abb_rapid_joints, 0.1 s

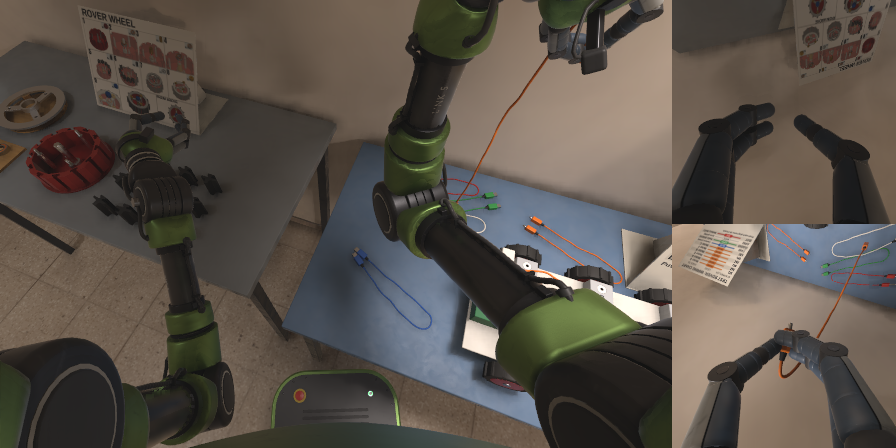R joints -17 52 130 -102 -101 -156, 469 -315 1422, 34 -61 -72, 27 79 -55, 0, tips 0 -11 145, 12 -2 143, -12 12 146. L joints 11 1 124 -40 -38 -87, 648 343 1154, 96 -3 -27, 14 90 40, 21, tips 0 20 145, 12 -18 146, -12 -19 147. Torso joints 658. Base. Head -1 60. Camera 101 -1 1647, 50 -1 -87, -3 -100 0
T_ROB_R: MoveAbsJ [-16.6,52.2,130.3,-101.9,-100.9,-156.1], vmax, fine, tool0;
T_ROB_R: g_MoveTo 0.0;
T_ROB_R: Set_thumb [0.0,-11.1,145.0];
T_ROB_R: Set_index [11.5,-1.6,142.7];
T_ROB_R: Set_middle [-11.5,12.0,146.4];
T_ROB_L: MoveAbsJ [10.7,0.5,123.7,-39.9,-37.9,-86.6], vmax, fine, tool0;
T_ROB_L: g_MoveTo 21.2;
T_ROB_L: Set_thumb [0.0,19.7,145.4];
T_ROB_L: Set_index [11.5,-18.3,146.4];
T_ROB_L: Set_middle [-11.5,-18.9,146.6];
Set_torso [658.2];
Set_base [0.0,0.0,0.0];
Set_head [-1.5,60.0];

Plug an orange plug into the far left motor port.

T_ROB_R: Set_thumb [0.0,-3.1,141.8];
T_ROB_R: Set_index [11.5,-1.2,142.6];
T_ROB_R: Set_middle [-11.5,-3.0,139.5];
T_ROB_L: g_MoveTo 21.0;
T_ROB_L: Set_thumb [0.0,18.9,145.6];
T_ROB_L: Set_index [11.5,-17.7,146.3];
T_ROB_L: Set_middle [-11.5,-18.6,146.5];
